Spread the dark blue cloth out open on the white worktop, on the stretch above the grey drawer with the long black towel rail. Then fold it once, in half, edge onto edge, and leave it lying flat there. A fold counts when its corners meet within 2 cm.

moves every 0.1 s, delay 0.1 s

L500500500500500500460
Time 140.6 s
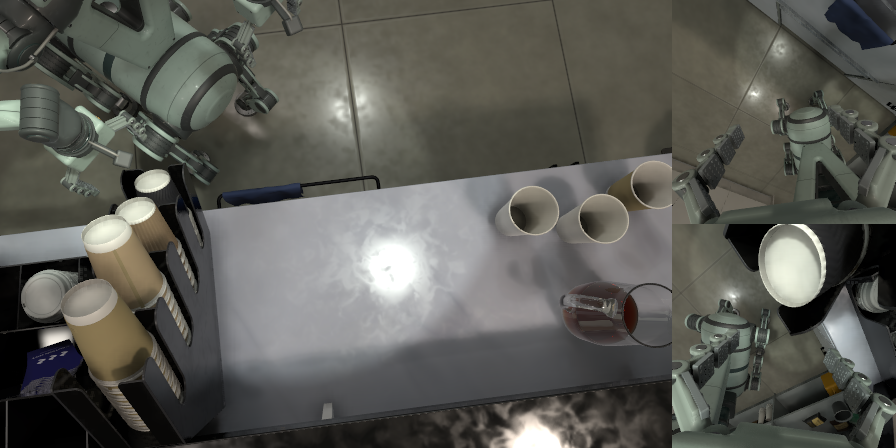C583 R402725308500600500439500421116e317669307 L471720366500600500439500421116e483673449

L498510497496503501460
L494524493490507503460
L492533491487510505500
L491535490486510506500
L492535490485510505460e514527519
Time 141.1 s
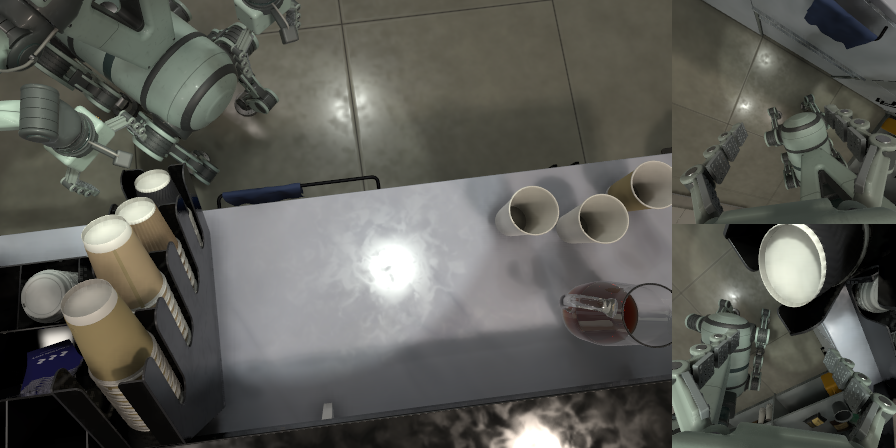C583 R402725308500600500439500421116e317669307 L468731363494599485431485429104e487679453

L493533489485510505460e512526520
L495531489484509505460
L498529488484508504460
L500526488483507504460
L502524488483506504462
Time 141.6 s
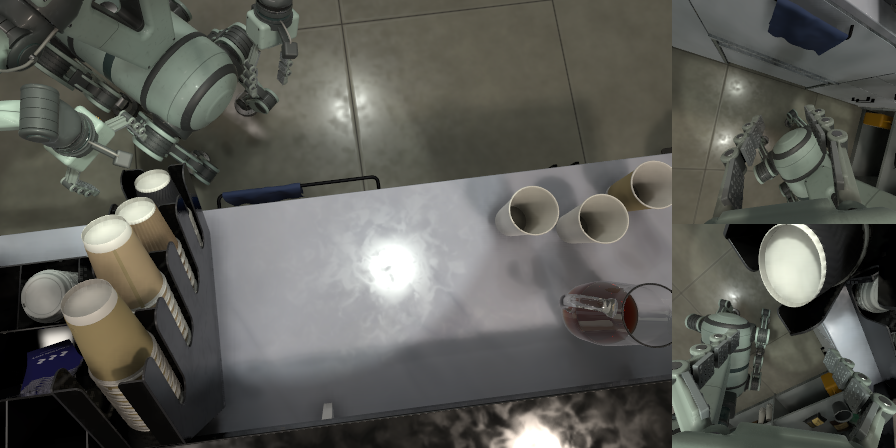C583 R402725308500600500439500421116e317669307 L465749356481589459422461451056e494695463

L504523487483505503500
L505522486483505503500
L506521487482505503500e502530515
L507520487482505503500e501529514
L507519487482504504500
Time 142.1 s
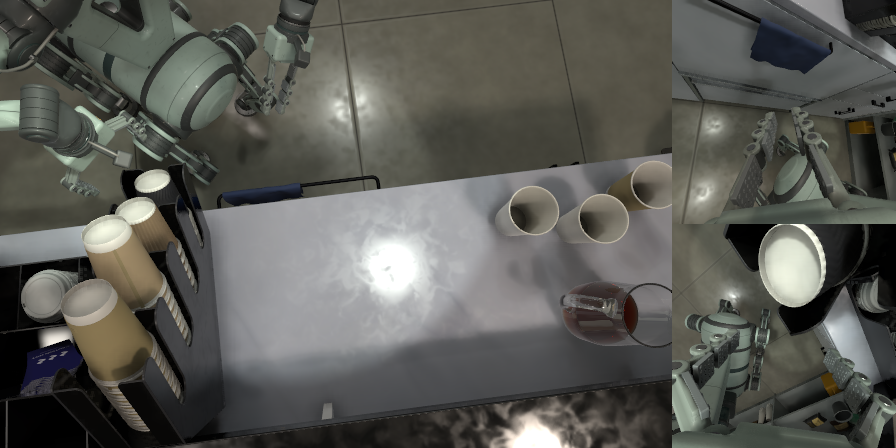C583 R402725308500600500439500421116e317669307 L467761349471570435421444475024e497713472

L507518486482504504500
L508518486482504503500
L509517486482503503500
L510517487482503503500
L510517487482503503500
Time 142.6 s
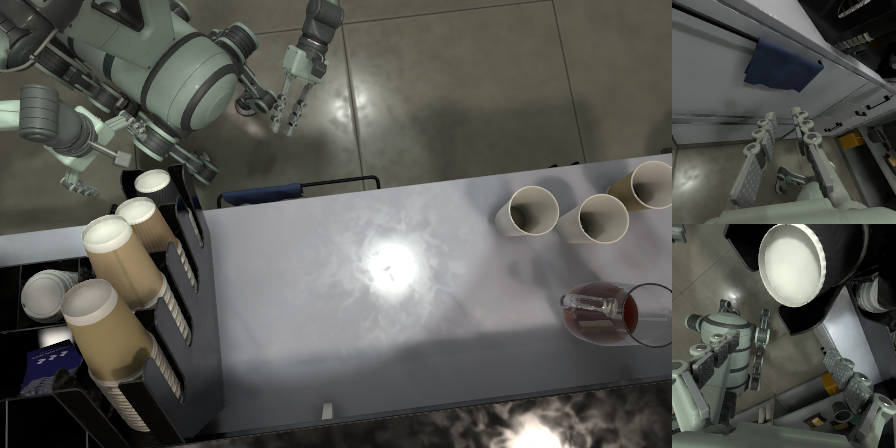C583 R402725308500600500439500421116e317669307 L472771341461543418424435502024e497733476

L509517486482502503500
L509516486482502503500
L510515486482503502500e478559487
L510515487482503502500e472561482
L509516487482502503500e467560476
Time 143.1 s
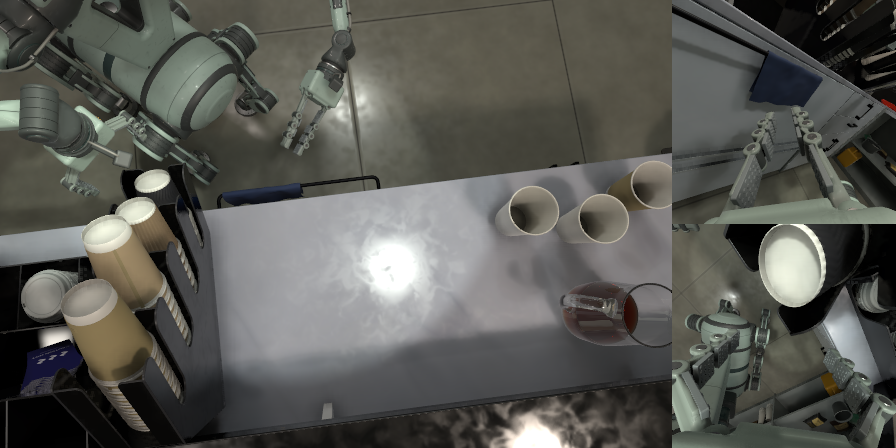C583 R402725308500600500439500421116e317669307 L477780333454511412429436529024e489764471

L509516487482502504500e464554469
L510516487482502503500e465545461
L510516486482502503500e467536454
L509516486483503503500e470525448
L508516486483503503500e477512443
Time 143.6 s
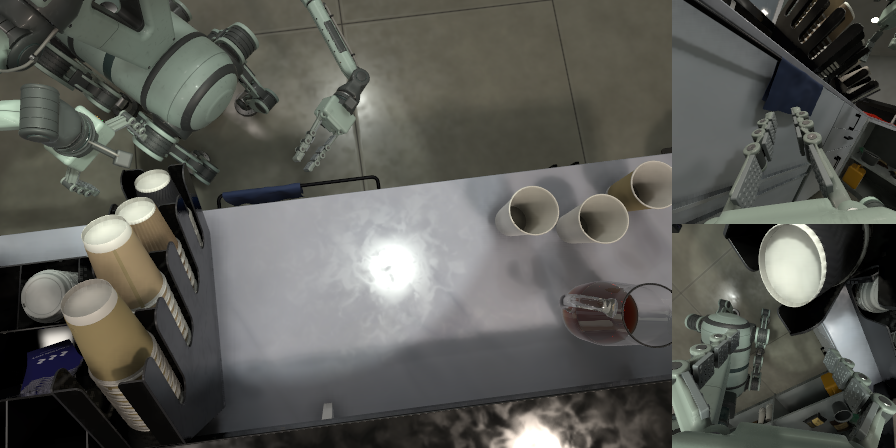C583 R402725308500600500439500421116e317669307 L483789327450477416435446553024e470791452

L508514487484502502500e486499443
L508511488486502502500e494487443
L505508490489502501500e501481450
L502504492494502500500e504481465
L501501496497501500500e504486481
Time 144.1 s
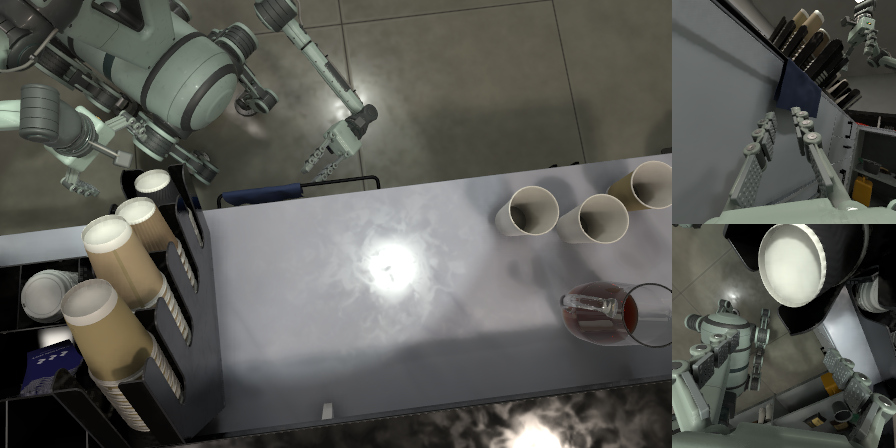C583 R402725307500600500439500421116e317669307 L487796321449454428440460569024e463789421

Le502493493
hold
hold
hold
L500499498
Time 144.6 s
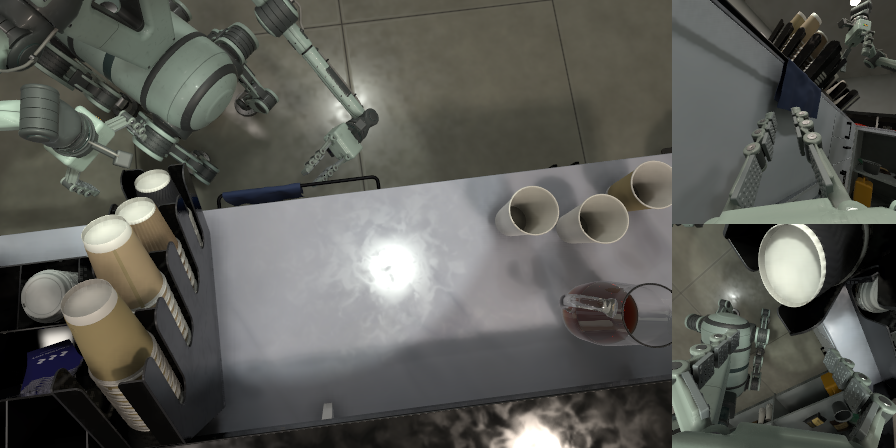C583 R402725308500600500439500421116e317669307 L487796321448452429440461570024e464786416

L494495490
L488490481
L487489481
L489490484
L491492487
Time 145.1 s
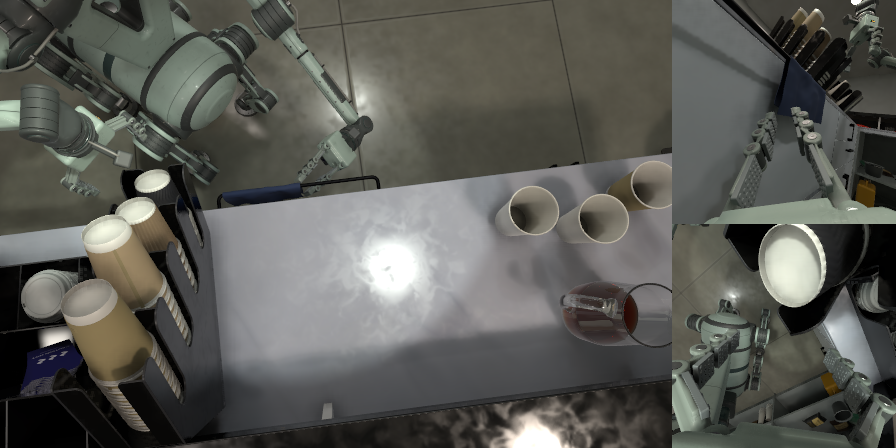C583 R402725308500600500439500421116e317669307 L482792313448452429440461570024e462787415

L493494490
L496497494
L497498496
hold
hold
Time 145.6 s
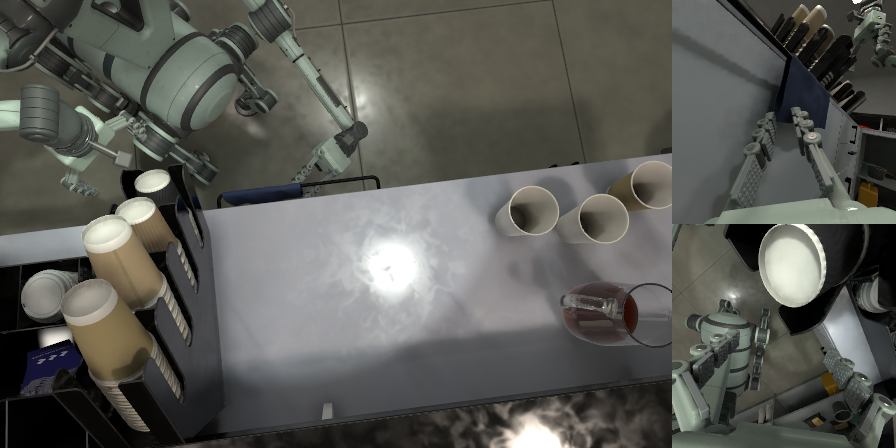C583 R402725308500600500439500421116e317669307 L479790309448453429440461570024e460787413

L500500500500500500490
L500500500500500500490
L500500500500500500490
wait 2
L500500500500500500490
L500500500500500500493
L500500500500500500494
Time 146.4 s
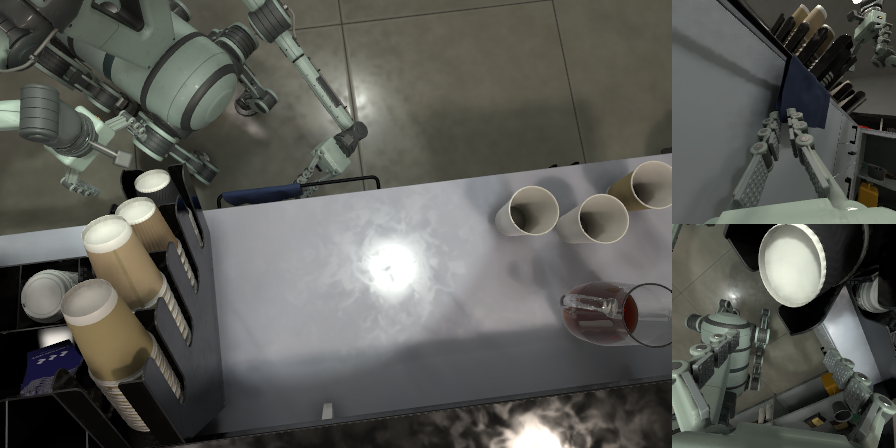C583 R402725308500600500439500421116e317669307 L479790309448453429440461570010e460787413

hold
hold
hold
hold
hold
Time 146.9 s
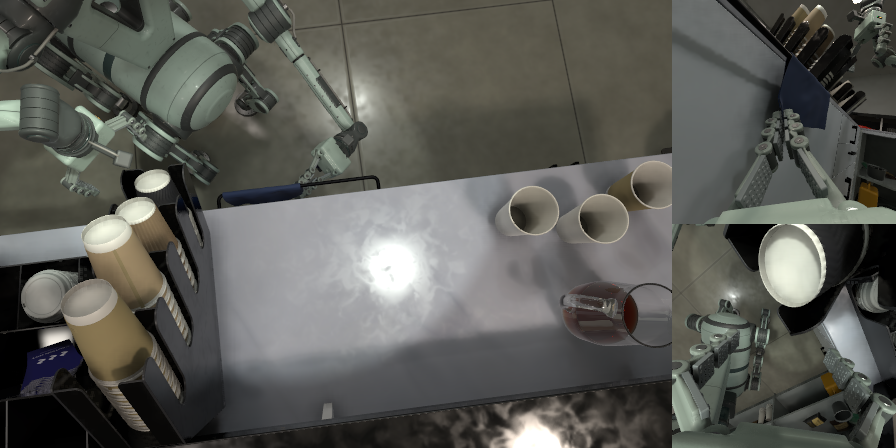C583 R402725308500600500439500421116e317669307 L479790309448453429440461570003e460787413

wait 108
L500500500500500500512
hold
hold
hold
hold
hold
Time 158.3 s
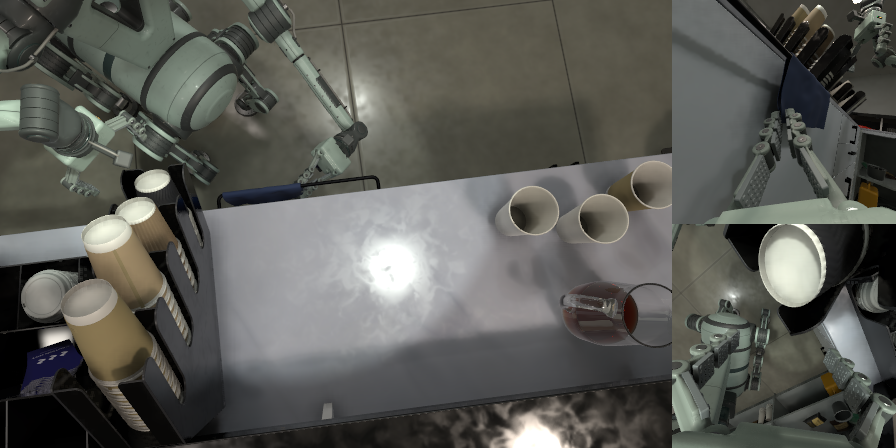C583 R402725308500600500439500421116e317669307 L479790309448453429440461570012e460787413

hold
L500502501
L500504502
hold
hold
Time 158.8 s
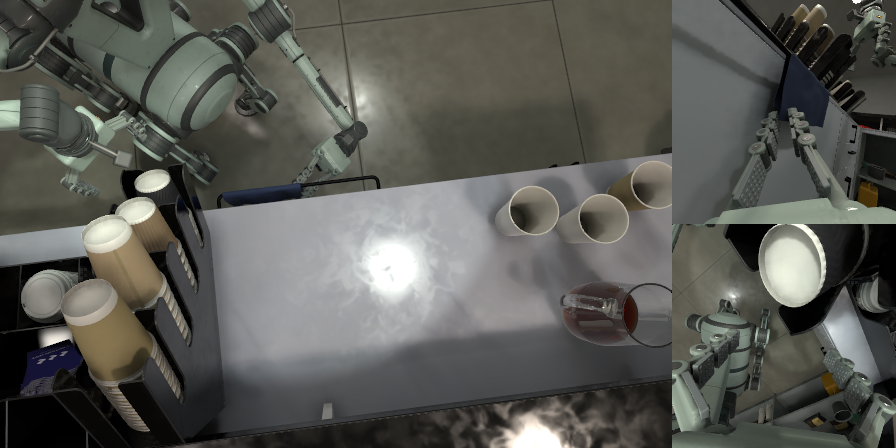C583 R402725308500600500439500421116e317669307 L479791310448453429440461570015e460787413

L500500500500500500493
L500500500500500500493
L500500500500500500493
hold
L500500500500500500495
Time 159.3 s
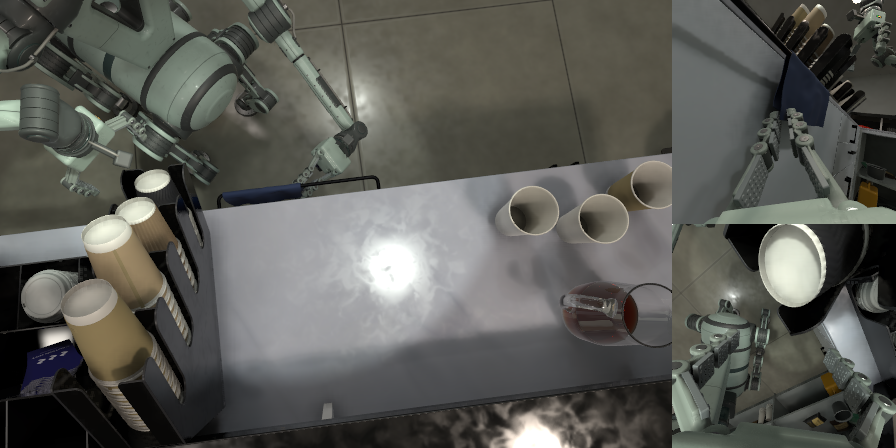C583 R402725308500600500439500421116e317669307 L479791310448453429440461570007e460787413

hold
hold
hold
L500500500500500500490
hold
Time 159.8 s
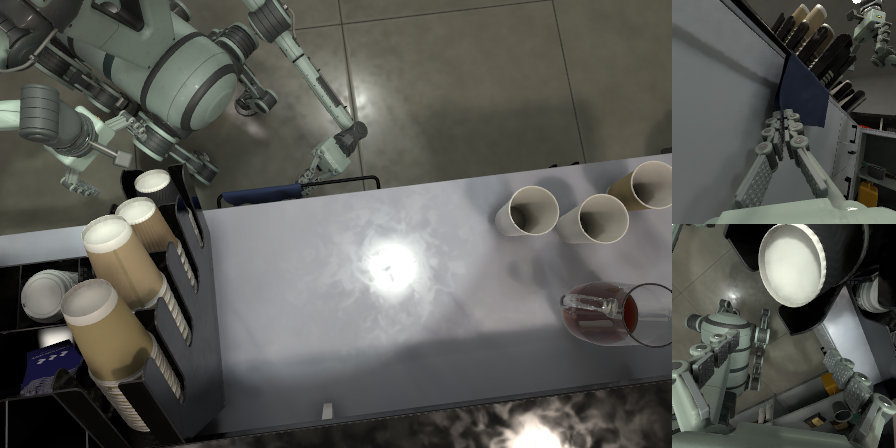C583 R402725308500600500439500421116e317669307 L479791310448453429440461570002e460787413

hold
hold
hold
hold
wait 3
L500499501501500501500
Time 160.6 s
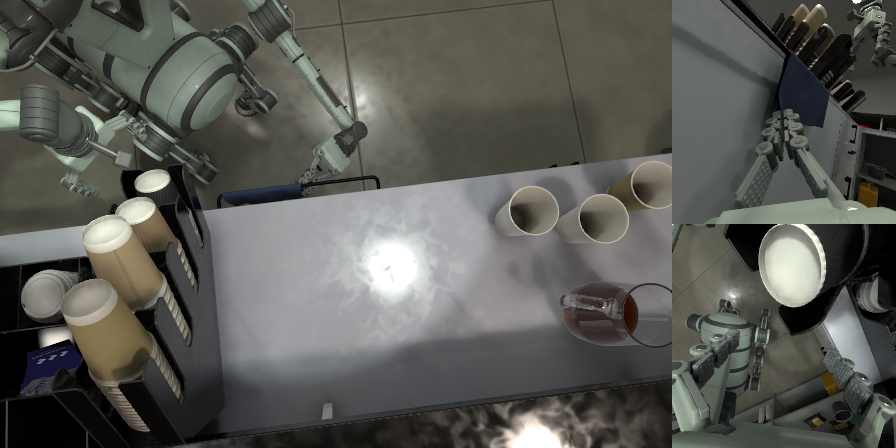C583 R402725308500600500439500421116e317669307 L479791310448453429440461570002e460787413

L502496504507499503500
L504492508512498506500e497523542
L505489511515497508500e500520547
L505489512516497509500e502514544
L505489512515497509500e505508540
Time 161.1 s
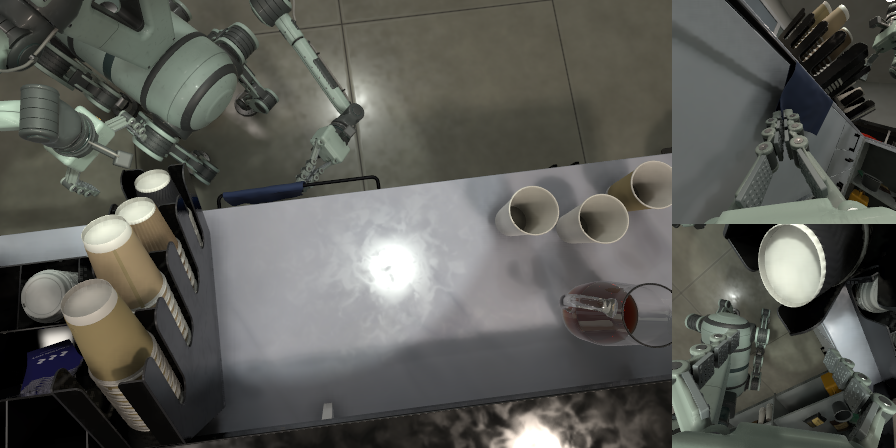C583 R402725307500600500439500421116e317669307 L481787313455463419443442558002e459795428

L504489512515497509500
L504489511516498509500
L505489511516498508500
L505489510516498508500
L504488509516498509500
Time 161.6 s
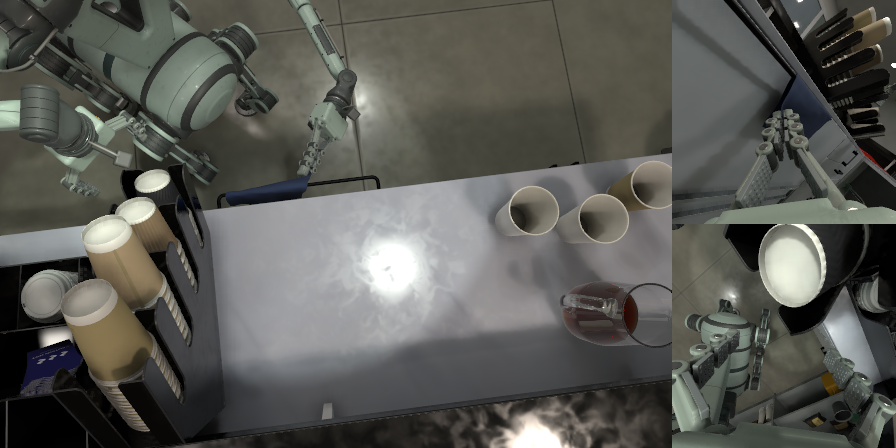C583 R402725308500600500439500421116e317669307 L483781319464483408451419533002e465795449

L504487507516497509500
L504486505516497508500
L504485502516498508500e535458515
L504485500516498509500
L504484499517498509500
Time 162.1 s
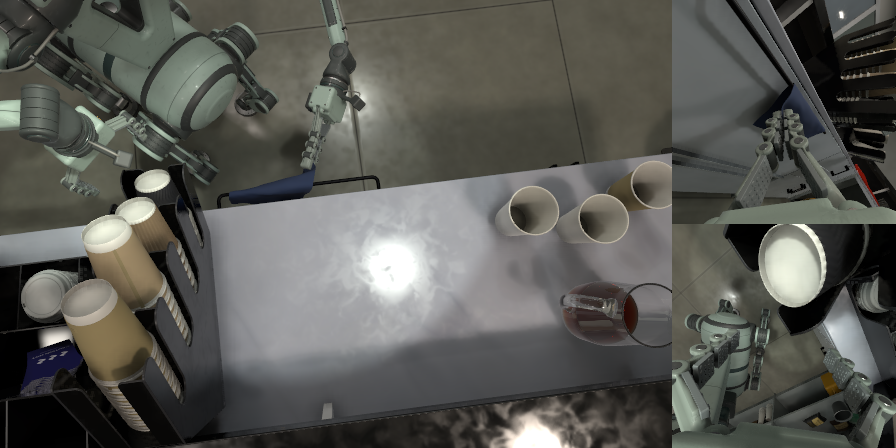C583 R402725308500600500439500421116e317669307 L486773322470507405465406504002e481778462

L503484498517498509500
L504483497517497509500
L504483497517497508500
L503482497516497508500
L503483497516497509500
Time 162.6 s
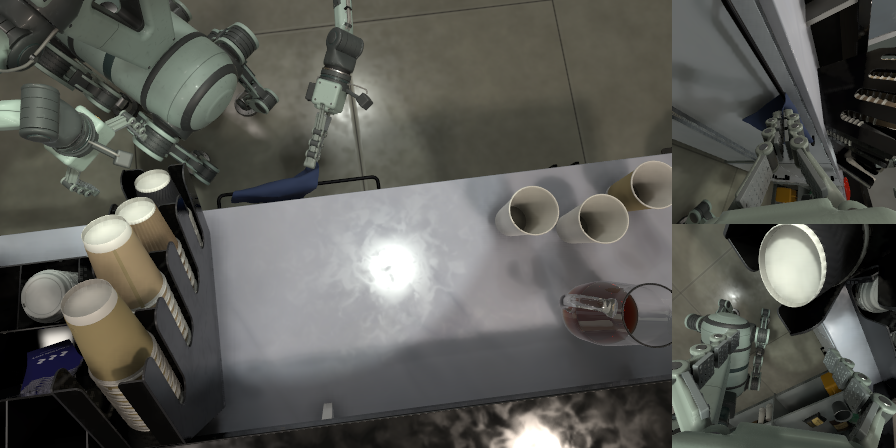C583 R402725308500600500439500421116e317669307 L487763320472532409481406473002e495752461

L503483497517497509500
L503483496517497509500
L503484494516496508500e505467478
L504486493516494507500e503468477
L505487492515493507500e501472476
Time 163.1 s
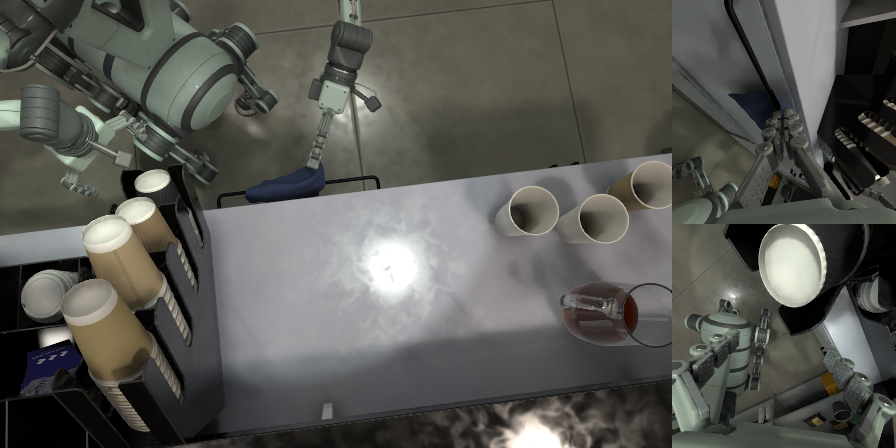C583 R402725308500600500439500421116e317670307 L489754318471554421499417444002e500734451

L505489490515492507500e499476474
L505492488515490506500e497477473
L505493487514489504500e495474473
L506496486513488503500
L507496485513487504500
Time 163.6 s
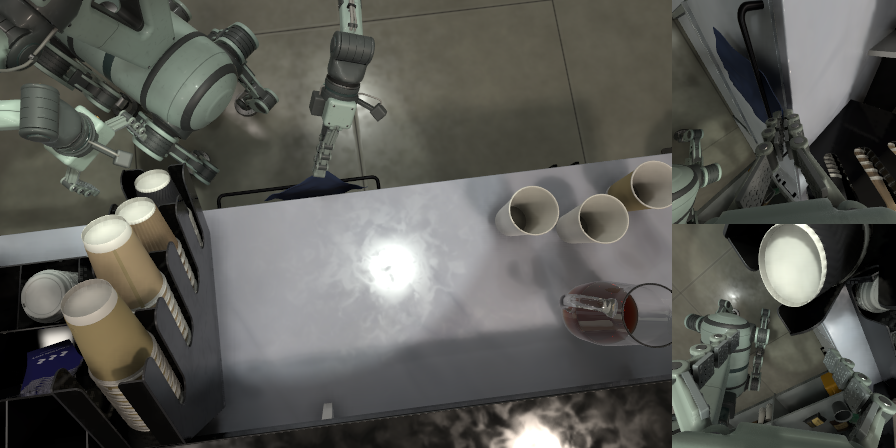C583 R402725308500600500439500421116e317669307 L492750312477572434519437425002e499720437

L507494485513487503500
L506496485512487503500
L506498483511486502500
L507499482509484501500
L506500480506483499500
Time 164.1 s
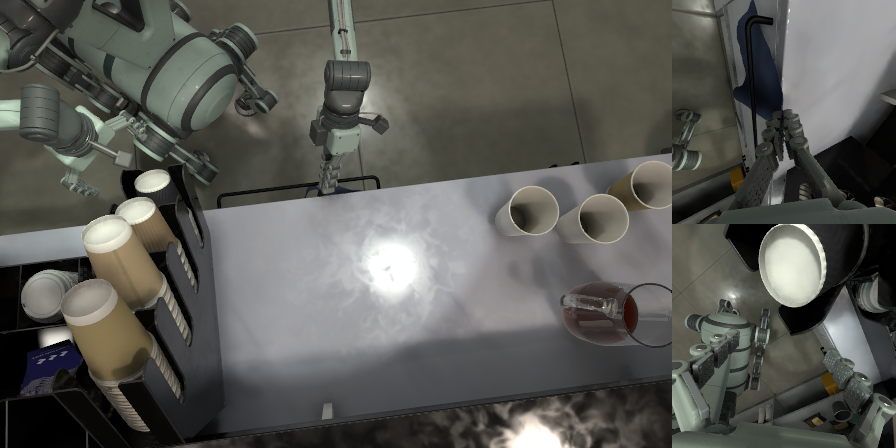C583 R402725308500600500439500421116e317670307 L496747303487584448543457421002e492710419

L505502479504482498500
L505503478502482497500
L505504478500482496500
L506504475497483496500e486493481
L507503470493484496500
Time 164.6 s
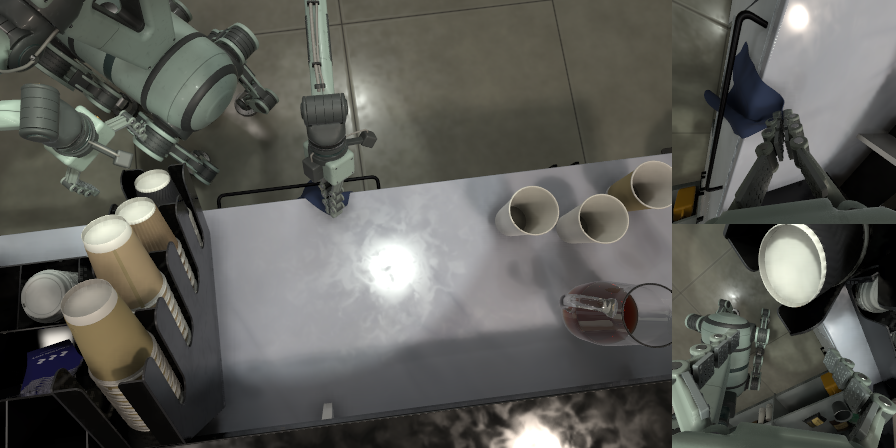C583 R402725308500600500439500421116e317670307 L499749291508587452566459437002e483705405

L509502467488489497500
L511503466484493498500
L512501465481495498500
L510501465480496498500
L510501465481496497500
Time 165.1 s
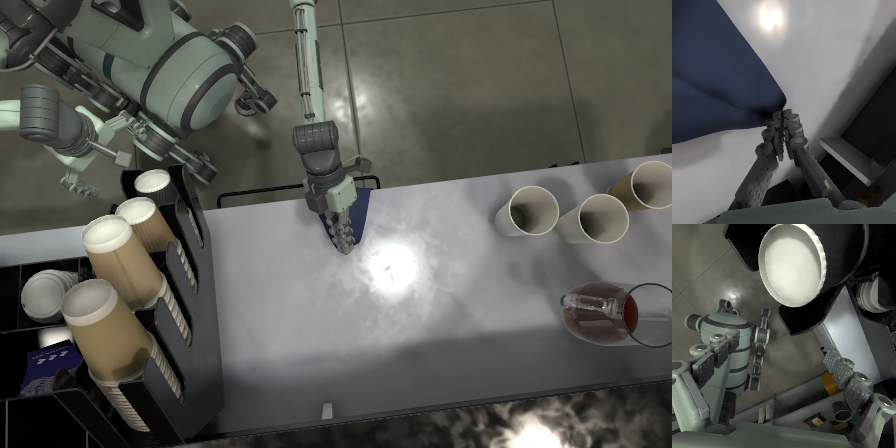C583 R402725308500600500439500421116e317669307 L505750272521572434574444463002e478708397

L511501466481496497500e492514488
L510501469482496498500
L509500473484497498500
L507501480489498498500
L504501487493499499500
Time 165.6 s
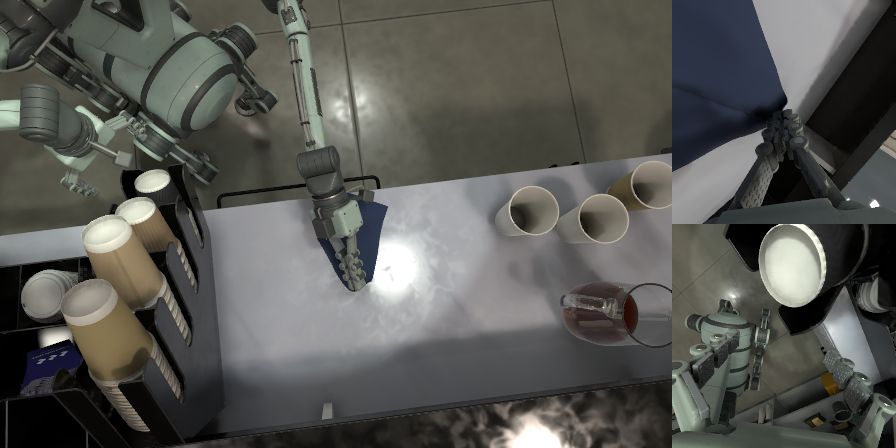C583 R402725308500600500439500421116e317669307 L510750255529548417573433487002e473717390

L502500494496499499500
hold
hold
hold
L500498499
L500495499500500500513
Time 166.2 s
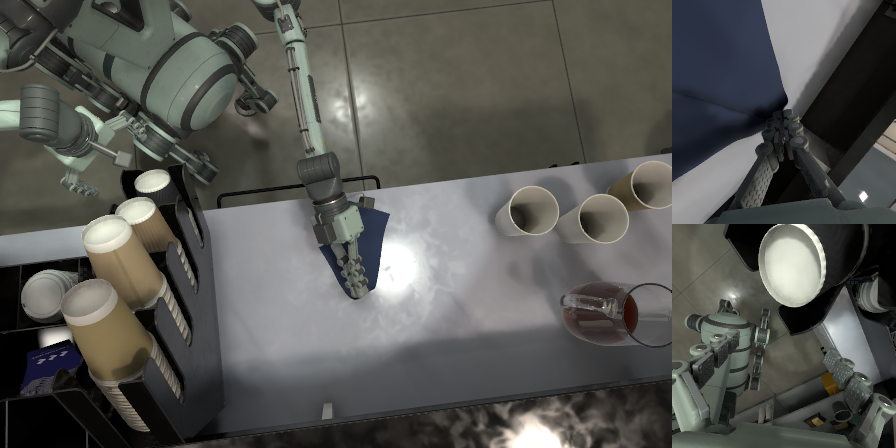C583 R402725308500600500439500421116e317669307 L511750253530543415572432491002e471720388

L500496499
hold
hold
hold
hold
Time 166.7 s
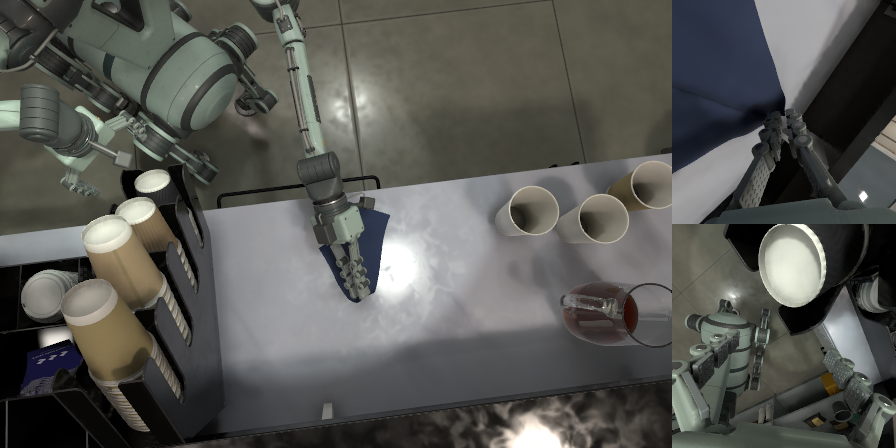C583 R402725308500600500439500421116e317669307 L511749253530543415572432491014e471720387

L500500499
L501500496500501495500
L503500492500502489500
L503501491499502487500
L503500490499502487500
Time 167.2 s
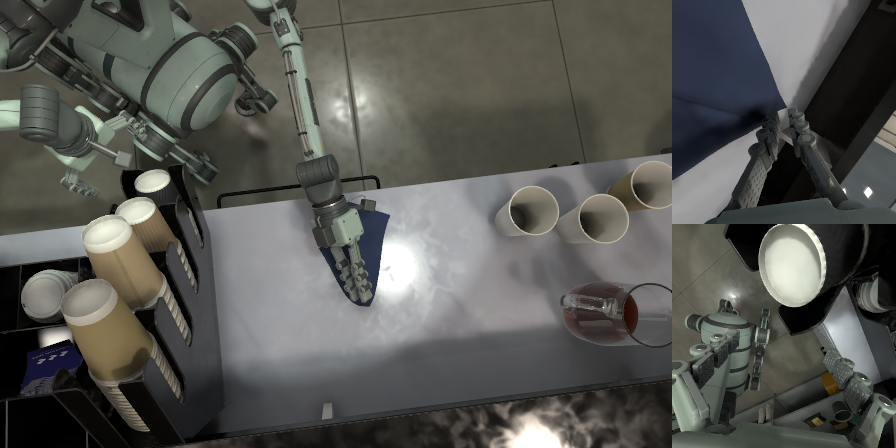C583 R402725308500600500439500421116e317669307 L511749251532541415567426490015e468721385

L504499490499502487500
L502499491500502488500
L501494497504504488500
L500488502509506488500
L499484504510507488500
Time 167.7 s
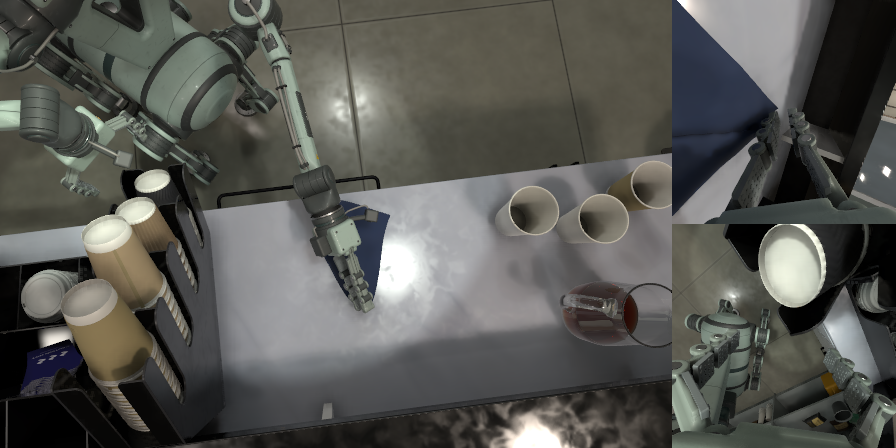C583 R402725307500600500439500421116e317669307 L513748247536534413546413485015e462724380

L497486504510509488485
L498488506510509488500
L497490507510509488500
L496494508509510488500
L495496509508511489500
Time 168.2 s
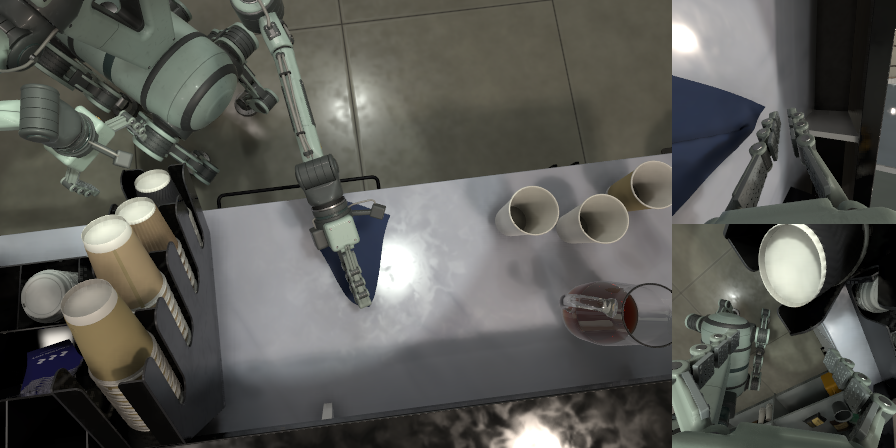C583 R402725308500600500439500421116e317669307 L511741250532543415521410462009e464718382

L495497509508511490500
L494498509509512490500
L495498509509512490500e505493506
L495498509508511490500e505491506
L495497509508511489500
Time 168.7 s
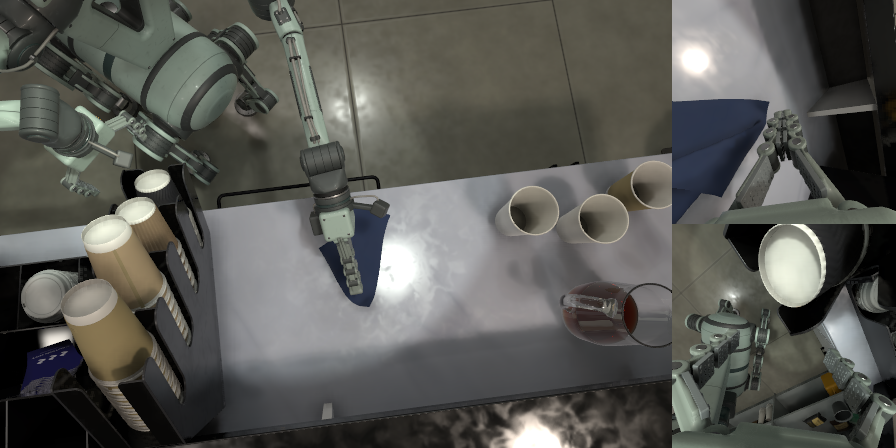C583 R402725308500600500439500421116e317669307 L509739255523551417492416446000e469715387

L495498509509512489500
L494498509509512490500
L495498510508511490500
L495498510508511489500
L495498509508512489500
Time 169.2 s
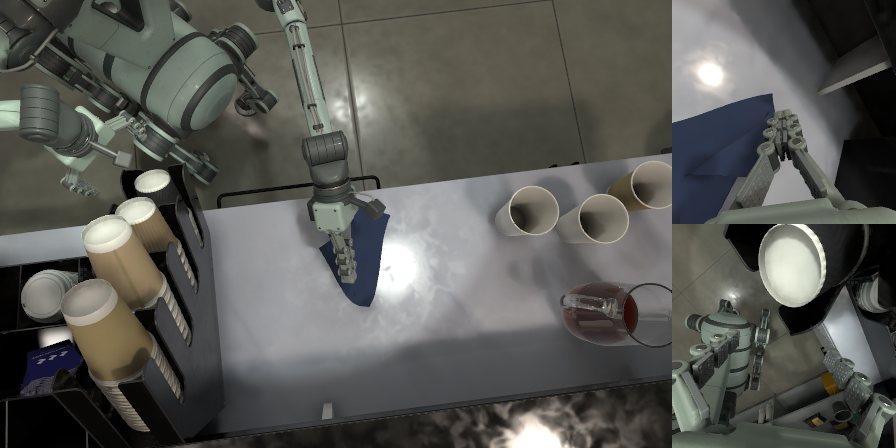C583 R402725308500600500439500421116e317669307 L506738260516560422463430439000e471712389

L494499509508512490500
L494501509507512490500
L494501508506513490500
L494502508506513490500
L493503508505513490500
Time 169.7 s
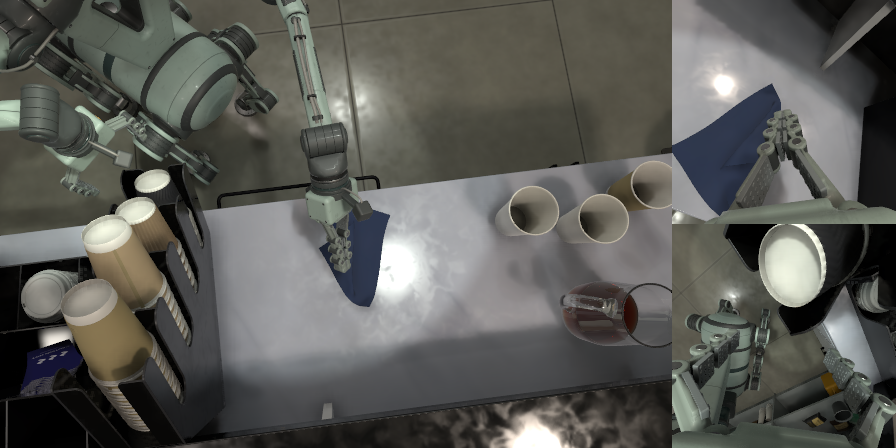C583 R402725308500600500439500421116e317669307 L502738265512567427436449443000e473710391

L494503508504514490500
L494504508504514490500
L493505508504514491500
L493505508504514491500e504497505
L493505508504515490500
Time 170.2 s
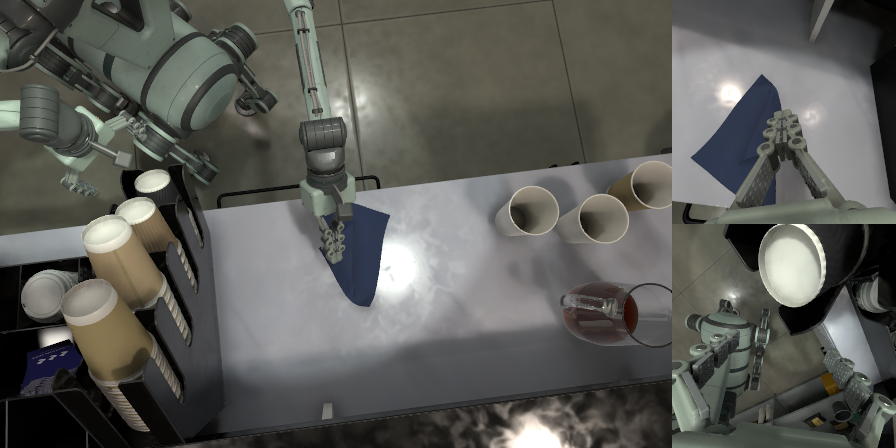C583 R402725308500600500439500421116e317669307 L499740269506572430414468459000e476710394

L493504507504515490500
L493505507504514491500
L493505508504514491500
L494505508503514491500
L494504507503512492500
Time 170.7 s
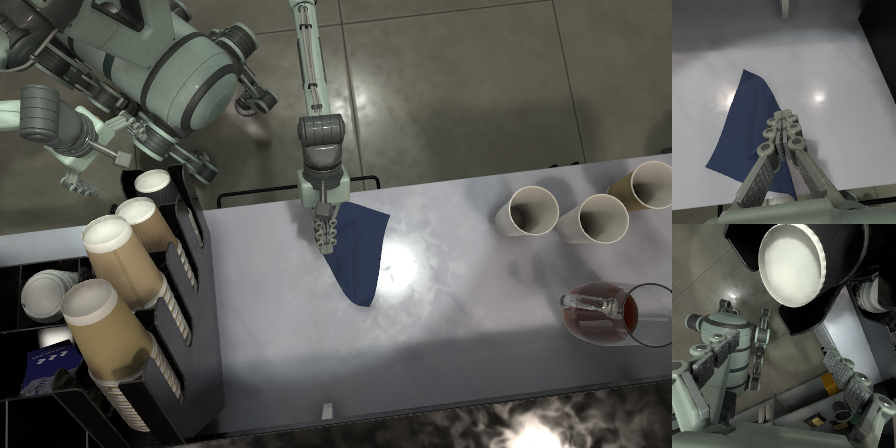C583 R402725308500600500439500421116e317669307 L495742274501576435402488484000e478709396

L495503505503510493500
L496502504502508495500
L498502503501505497500
L500501501
hold
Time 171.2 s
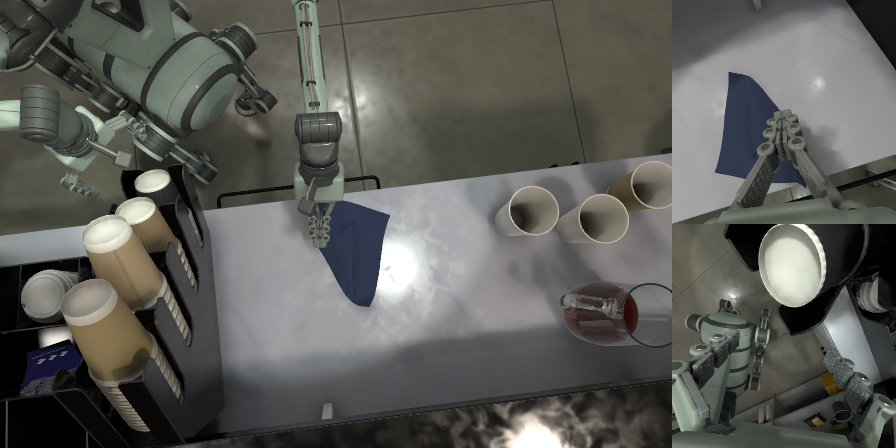C583 R402725308500600500439500421116e317669307 L492744277499579438400500501000e479710397

hold
L503510493
L506520488
L504521490
L503514496
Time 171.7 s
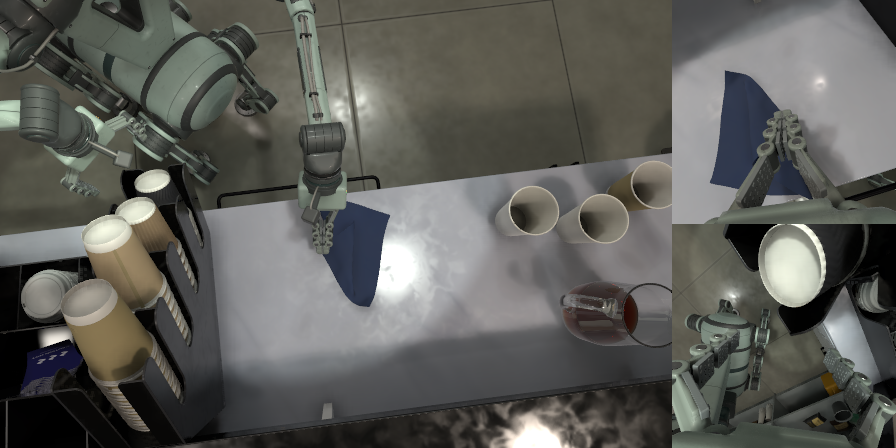C583 R402725307500600500439500421116e317669307 L494750273499579438400499501000e476713394

L501508499500500499500
L500505499
hold
L500503500
hold
hold
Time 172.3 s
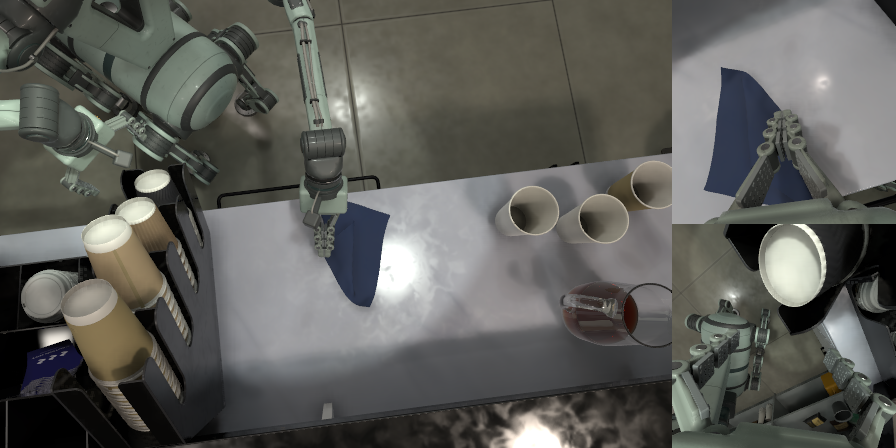C583 R402725308500600500439500421116e317669307 L494752273499578438400500501000e476715393

L493503497500497500500e500496502
L486503493499493500500e499492501
L482503491498491500500e498492498
L481503489498490500500e495494497
L481503487498490500500
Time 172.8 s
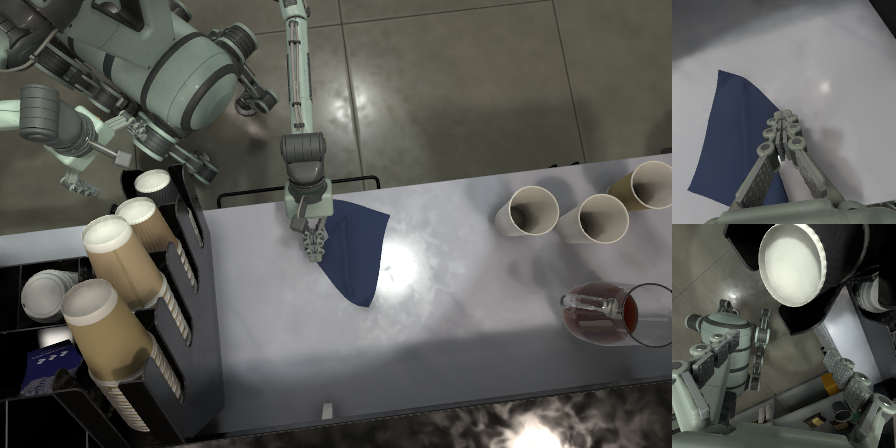C583 R402725308500600500439500421116e317669307 L489752270507577436400501490000e476712393

L482503485497490500500
L485503484497489499500
L486503483498490499500
L486503481498490500500
L488503481498490500500
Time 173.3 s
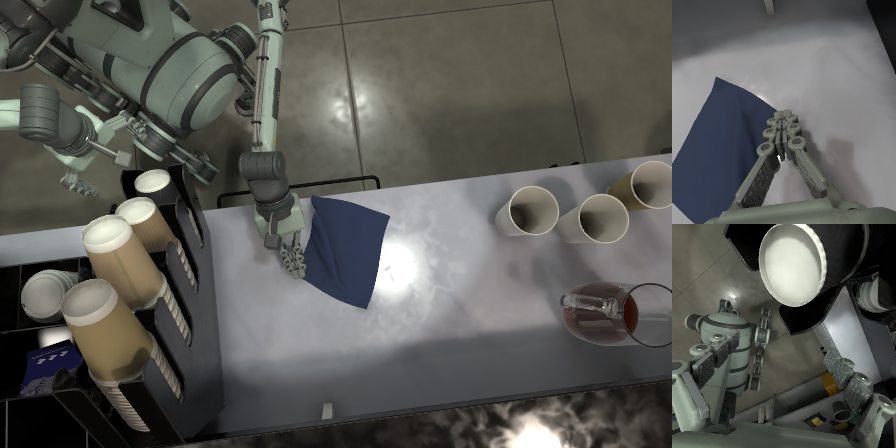C583 R402725308500600500439500421116e317669307 L481752261520573435404501471000e469710387

L489503483498491500500
L491503486498493500500
L494503490498495500500
L496503494499497500500
L498503497
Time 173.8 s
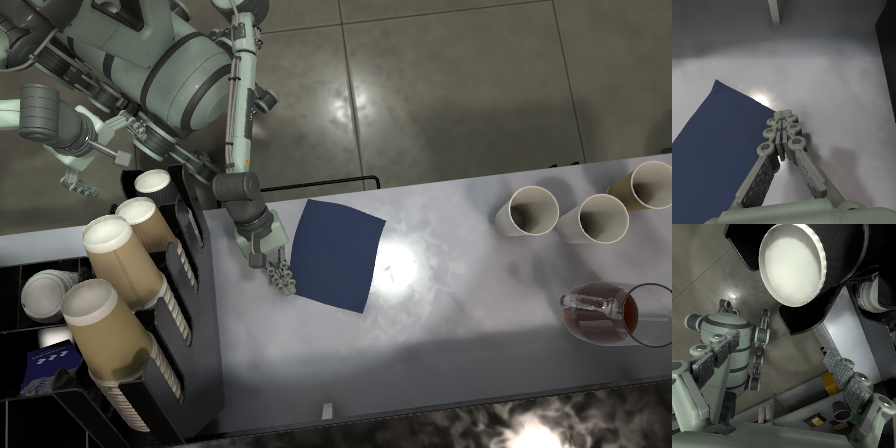C583 R402725308500600500439500421116e317669307 L476752254529571436409500459000e457711378

L498503498500499500500
L499503499
hold
hold
L500495501
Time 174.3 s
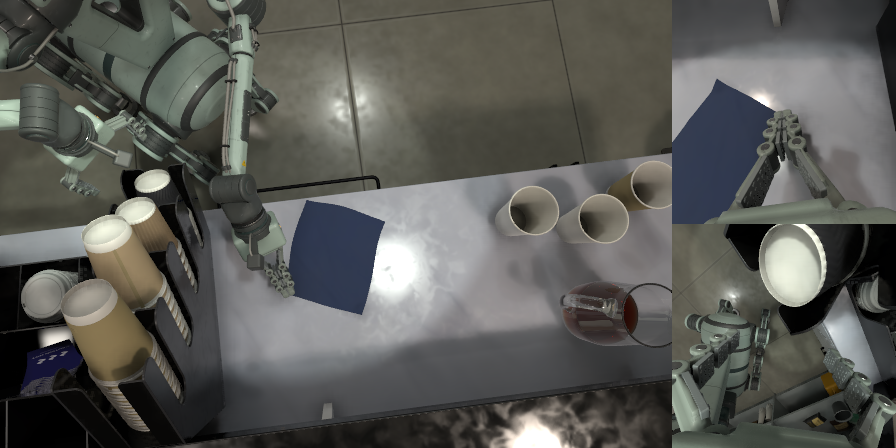C583 R402725308500600500439500421116e317669307 L476752253530570436409500458000e456711378

L502488504501501500500
L510487518503505501500e521487516
L517493533506509502500e537487529
L522496540507511502500e541492535
L520497540507512502500e536495534
